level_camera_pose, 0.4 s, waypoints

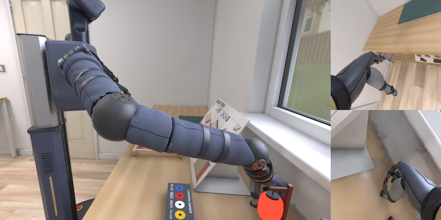R 290 379 410, 4 100 -5, 84 -1 54, 10, tips 17 29 106, 18 63 107, 6 45 64, -10 42 58, -22 41 52. L -333 244 1314, 0 100 0, -77 0 -64, 96, tips 15 12 123, 21 -106 124, 4 -106 126, -12 -107 122, -28 -104 103. Base. Camera 408, 0 24 97, 100 -2 0
R573595353504600495584499554010t500500500i500500500m500500500r500500500l500500500 L417561579500600500423500436096t500500500i500500500m500500500r500500500l500500500 B500500500

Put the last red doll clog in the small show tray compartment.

R536583352504600496584499554007t500501499i500497498 L417561578
